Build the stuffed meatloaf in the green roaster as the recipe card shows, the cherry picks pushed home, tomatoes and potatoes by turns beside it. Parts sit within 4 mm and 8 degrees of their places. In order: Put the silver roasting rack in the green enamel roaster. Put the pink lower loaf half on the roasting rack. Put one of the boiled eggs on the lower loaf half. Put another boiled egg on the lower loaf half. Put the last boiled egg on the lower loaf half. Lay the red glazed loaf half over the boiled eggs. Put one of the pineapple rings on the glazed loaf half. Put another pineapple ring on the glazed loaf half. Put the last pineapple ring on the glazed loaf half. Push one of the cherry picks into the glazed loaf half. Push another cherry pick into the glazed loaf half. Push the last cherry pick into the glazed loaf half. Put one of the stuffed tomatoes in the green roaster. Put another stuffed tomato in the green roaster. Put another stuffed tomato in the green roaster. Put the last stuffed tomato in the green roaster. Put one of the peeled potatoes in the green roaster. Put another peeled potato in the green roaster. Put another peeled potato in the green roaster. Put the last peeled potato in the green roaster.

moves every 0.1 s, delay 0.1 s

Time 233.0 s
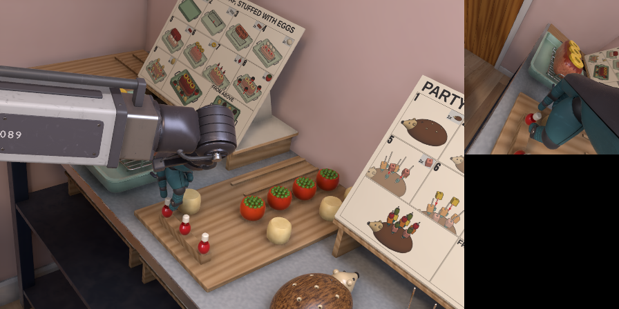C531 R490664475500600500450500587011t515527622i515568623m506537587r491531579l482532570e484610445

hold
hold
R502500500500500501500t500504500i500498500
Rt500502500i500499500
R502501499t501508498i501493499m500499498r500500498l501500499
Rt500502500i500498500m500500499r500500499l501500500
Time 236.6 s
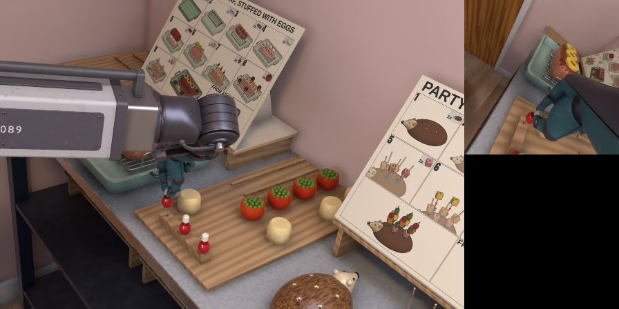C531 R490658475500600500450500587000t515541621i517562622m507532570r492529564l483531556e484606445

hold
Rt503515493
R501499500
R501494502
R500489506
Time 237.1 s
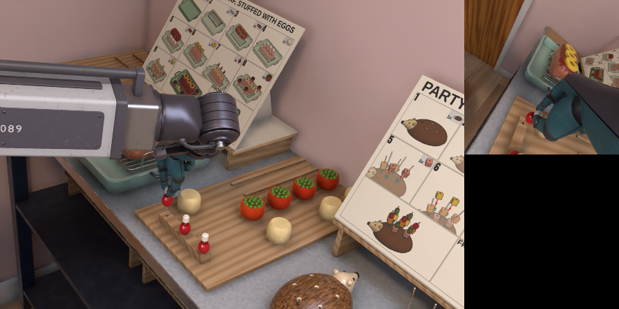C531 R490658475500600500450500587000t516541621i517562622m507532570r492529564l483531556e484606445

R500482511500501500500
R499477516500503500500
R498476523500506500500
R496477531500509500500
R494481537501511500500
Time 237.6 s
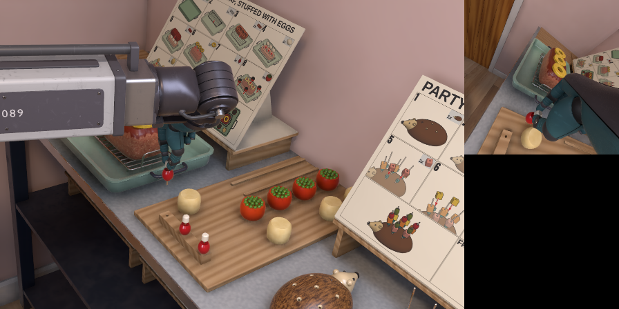C531 R489648482500600500454500589000t516541621i517562622m507532570r492529564l483531556e482598450

R493486541501512500500t504515493
R492488542501512500500
R492489542501512500500
R490491542501512500500
R488492541501511500500
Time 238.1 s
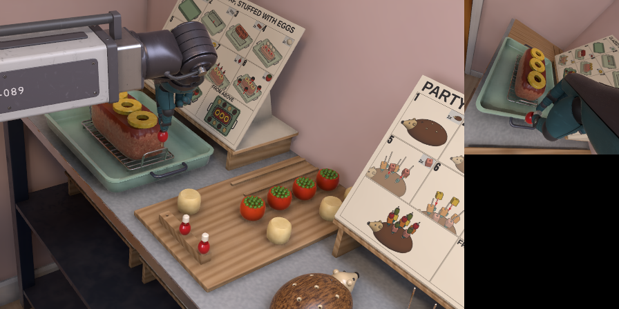C531 R483640506500600500476500597000t517541621i517562622m507532570r492529564l483531556e474591465

R486493540501510500500
R483494540501508500500
R481495540501505500500
R480496539501503500500
R479498538501502500500
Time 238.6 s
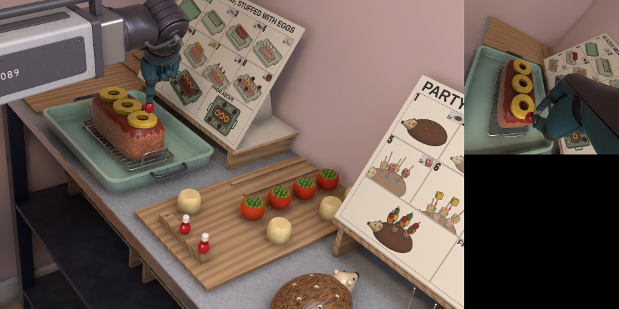C531 R473636527500600500490500600000t517541621i517562622m507532570r492529564l483531556e463588481

R477500538
R476501538501501500500
R477501537501502500500
R478500535
R480500532500501500500
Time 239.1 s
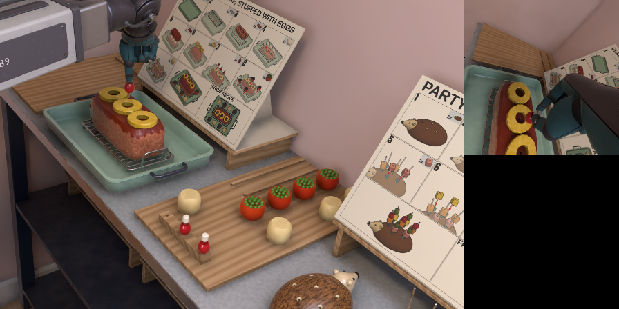C531 R461636545500600500493500600000t517541621i517562622m507532570r492529564l483531556e452588498

R482501528
R484504524501501500500
R488507518
R492510512
R495510507
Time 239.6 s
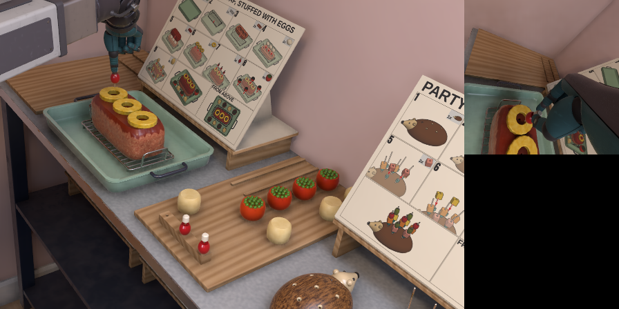C531 R450638560500600500495500600000t517541621i517562622m507532570r492529564l483531556e444589510

R498508504
R501504501
hold
hold
hold
hold
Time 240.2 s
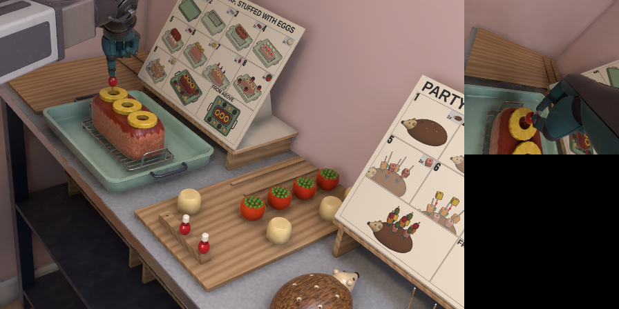C531 R449641561500600500495500600000t517541621i517562622m507532570r492529564l483531556e442592511

hold
R501500499
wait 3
R502502499501500500500
R503504499
R503504499501500499500
R502504499502500499500
R501504499
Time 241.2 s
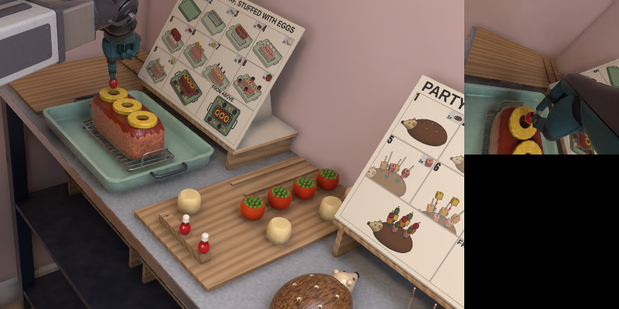C531 R450642561501600502495498600000t517541621i517562622m507532570r492529564l483531556e443593511

R501503499
hold
R502501499
hold
hold
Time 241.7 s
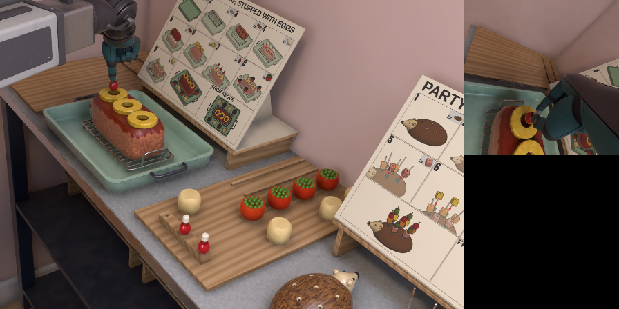C531 R450644561501600503495497600000t517541621i517562622m507532570r492529564l483531556e442595510

hold
R500501500
R500502500
R500502500
R501502500
R501502499
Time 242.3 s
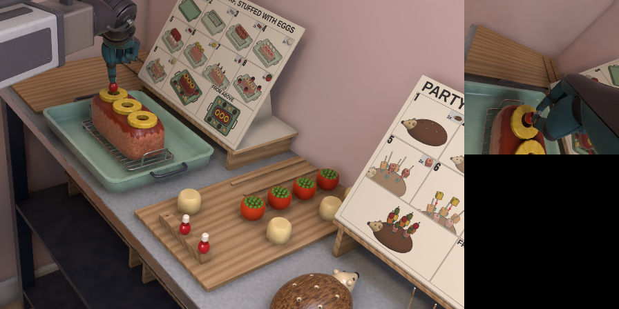C531 R449645561501600503495497600000t517541621i517562622m507532570r492529564l483531556e442595510

R501502499
R501502499
R501502500
hold
hold
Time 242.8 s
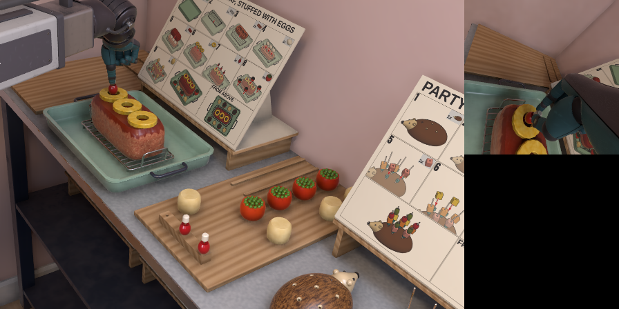C531 R449646561501600503495497600000t517541621i517562622m507532570r492529564l483531556e442596510

hold
R502502499
R502503499
R501503500
R501503500
R502503500
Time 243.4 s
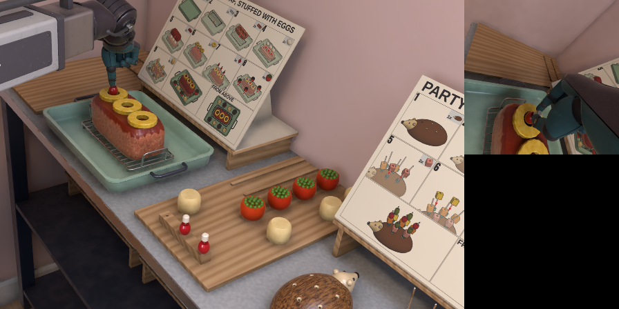C531 R449647561501600503495497600000t517541621i517562622m507532570r492529564l483531556e442597510

R502503499
R501503499
R501503499
R501503500
R502503500
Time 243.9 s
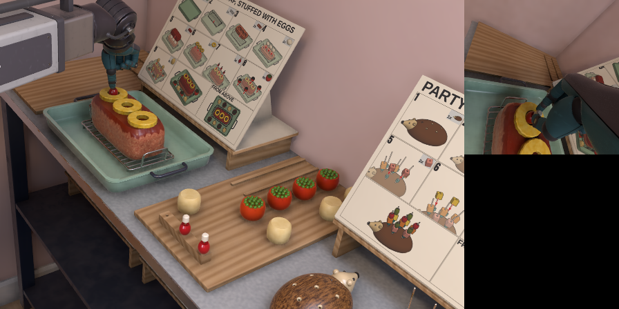C531 R450648561501600503495497600000t517541621i517562622m507532570r492529564l483531556e442599510

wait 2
Rt501512495i500489497
R501501499t500509497i499492498
R501500499t500506498i499494499
R502500500t501505498i501496499m500500501r500500499
R502499500t501504499i500496499m500501502r500501500l501500503
Rt501503499i500497499m500501504r499500502l501500504
R501498499i500498500m500501504r499500503l500500505
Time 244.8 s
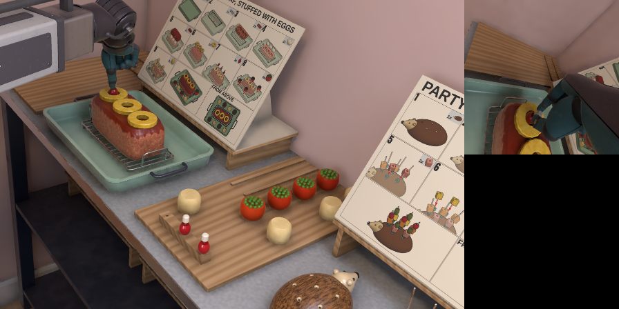C531 R449648561501600503495497600000t517540621i516563622m507532571r492529564l483531557e442598510

Rt500503499m500500504r499500503l500500505
Rt500502499m500500504r500501502
R502499500m500501504r500500502l501500504
Rr500500501
Rm500501503r500500501
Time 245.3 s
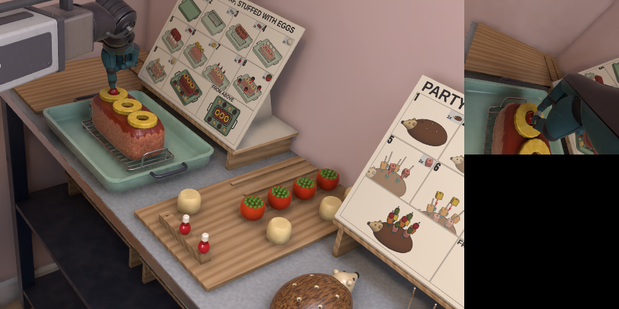C531 R449648561501600503495497600000t516540621i516564622m507533577r492530570l483531562e442598510

Rt499503499l500501502
R501498499
hold
R501498500l500500502
R501497500i500498500m500500501
hold
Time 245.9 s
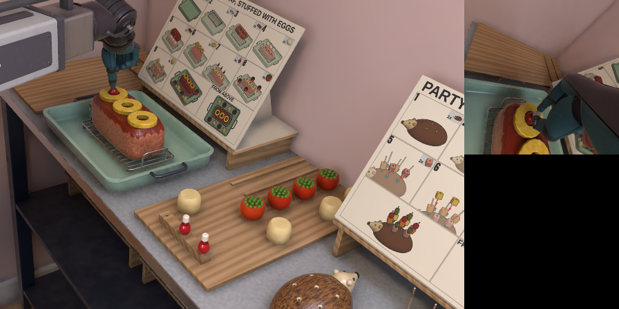C531 R449647561501600503495497600000t516540621i516563622m507534580r492530572l482531564e442598510

hold
Ri500498500r499500500
hold
Rt500502500r500501500
R502498499t500501500i500499500r500500499
R501496499t500499500i500501500m500500499l500500499
R501494500m500500499
R501492500t500495500i500503500m500500502r500500501l500500501
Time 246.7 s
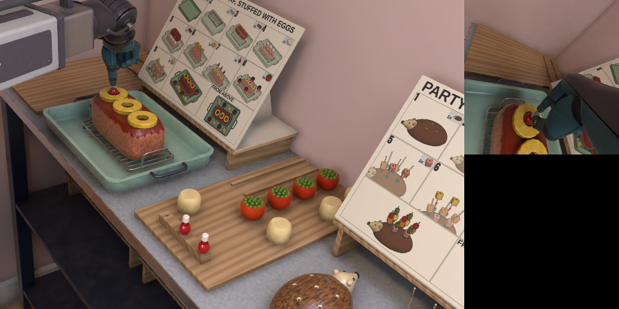C531 R450646561501600503495497600000t516540622i516563622m507534580r491530573l482531565e442597510

R501490500t499490500i499506500m500501505r500501503l500501502
R501489499t499490500m499502506l501501502
R502492499t500493500m499501503r500501503l501501502
Rt500496500i500500501m500501502l500501504
Rm500500502r500500502
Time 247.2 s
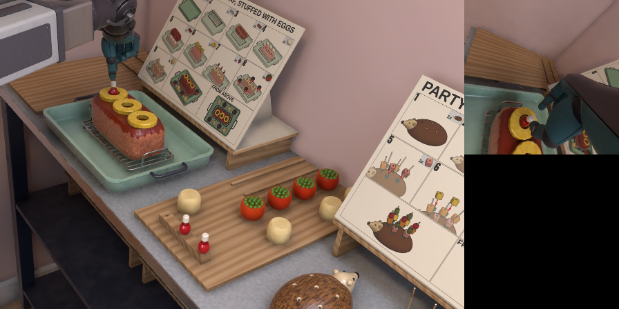C531 R449642561501600503495497600007t515530622i515569622m506536585r491531575l482532567e442593510

R501500500l500500502
R502500499
R505499493l501500501
R510497486499500501500
R516495479498500501500
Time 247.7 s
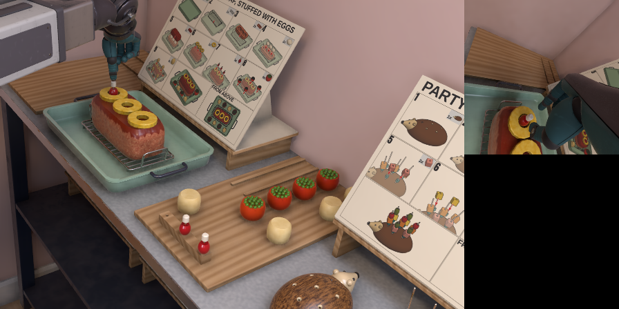C531 R450641560501600503495497600010t515527621i515568623m506536587r491531578l482532570e443593509

R520494473498500501500
R524494466
R528496460499500500500
R530499457
R530501458
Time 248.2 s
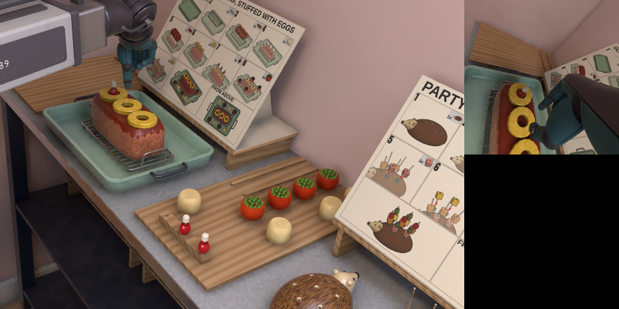C531 R462639544500600501495499600010t515527621i515568623m506536587r491531578l482532570e452590497

R529501458499499500500
R529501456
R528502455
R526503455499499500500
R524504454499497500500
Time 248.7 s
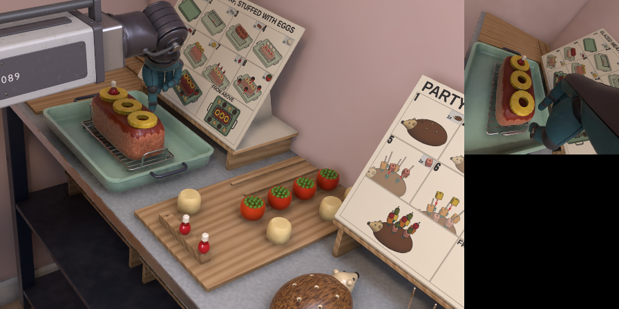C531 R477639522500600501494499600010t515527621i515568623m506536587r491531578l482532570e464591478

R523505454499494500500
R521506453499493500500
R519508453499492500500
R516509453499492500500
R515510454499492501500
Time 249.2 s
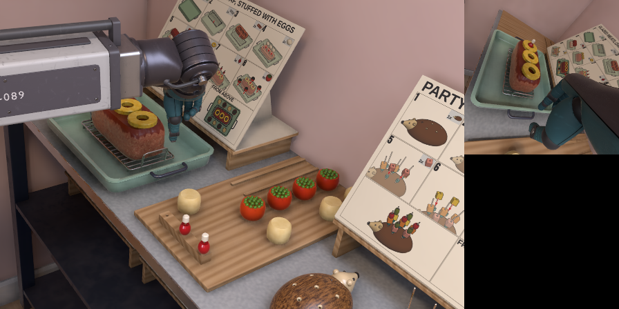C531 R489642498500600501484499599010t515527621i515568623m506536587r491531578l482532570e475593459

R515510454499492501500
R515511454499492500500
R512513457499493500500
R509516462499494500500
R506520471499496500500
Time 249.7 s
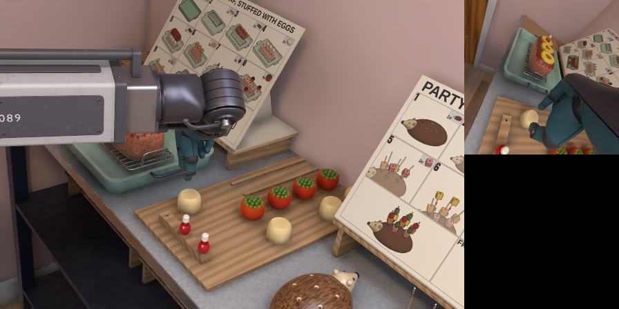C531 R497647474500600501470499595010t515527621i515568623m506536587r491531578l482532570e485597441

R503522479498497500500
R502522488
R502519494
R502514497
R501510499500500500500
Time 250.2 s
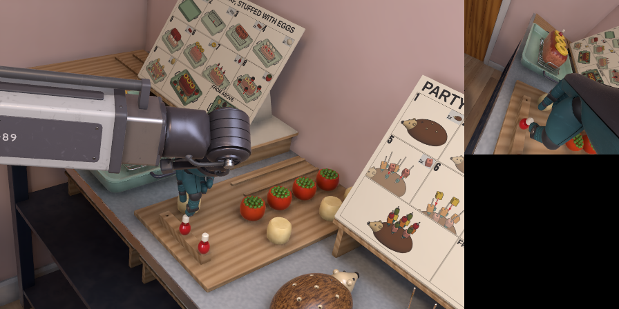C531 R499658464500600500466500594010t515527621i515568623m506536587r491531578l482532570e488606434

R501505500
hold
R501500500
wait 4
R500501501
hold
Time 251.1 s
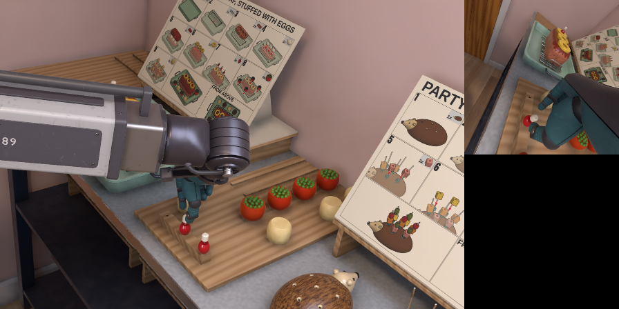C531 R499661463500600500466500594010t515527621i515568623m506536587r491531578l482532570e488608434

hold
hold
R502503500
R503505500
R503506500
R502506501
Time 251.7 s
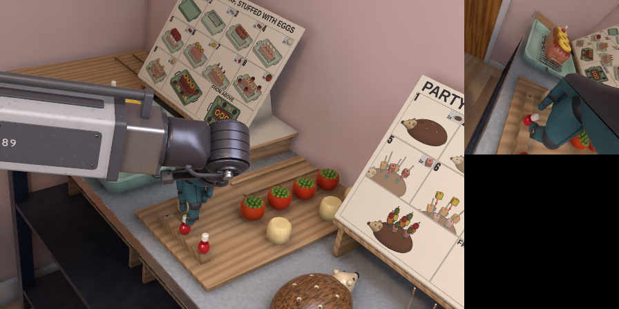C531 R499662463500600500466500594010t515527621i515568623m506536587r491531578l482532570e488609434

R501505501
R501504500
R501503500
R501502500
hold
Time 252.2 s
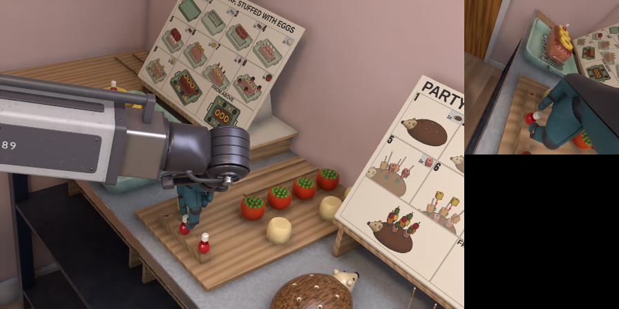C531 R500665464500600500466500594010t515527621i515568623m506536587r491531578l482532570e489611434

hold
Rt500501501i500497500
Rt500504500i501494499
Ri501494499
Rt500505500i500497500
Rt500504500i500501500
Rt500504500
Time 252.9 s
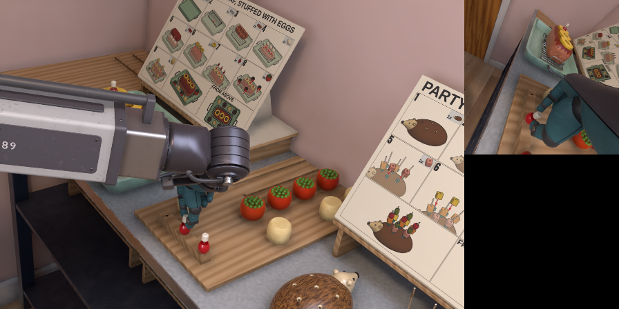C531 R500665464500600500466500594003t515531622i516562622m506536587r491531578l482532570e489611434

Rt500504500i500498500
Rt500504500i501496499
Rt500504500i501495499
Rt500502500i500501500
Rt500505497i500496499m500500499r500500499
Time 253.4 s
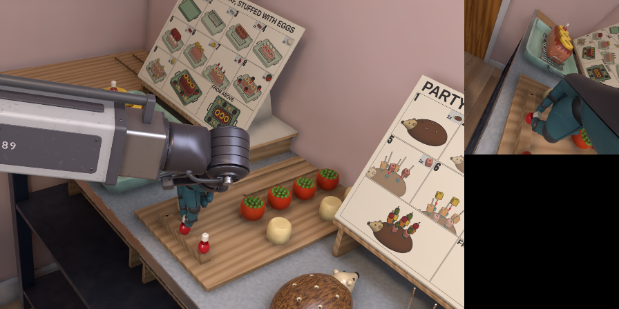C531 R500665464500600500466500594000t515536622i516561622m506536587r491531578l482532570e489611434

Rt501512495i501489497m500499496r500499496l501499497
Rt502516493i503482495m500498496
Rm500498496r500499496l502499496
Rm500498496r500499496l502500496
Rt502517493m500498496r500499496l502500496
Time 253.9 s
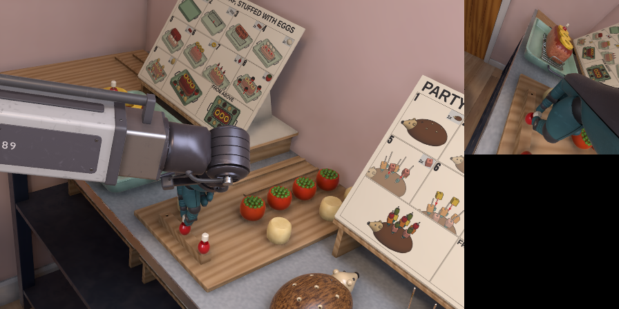C531 R500665464500600500466500594000t515538621i517559622m506534583r492530575l483531567e489611434

Rm501499496r500499496l501499496
Rm501499496r500499496l500499496
Rm500499496r500499496
R501498500t503517493m500499496r500499496l500500498
R501497500m500499496r500499496l501501498
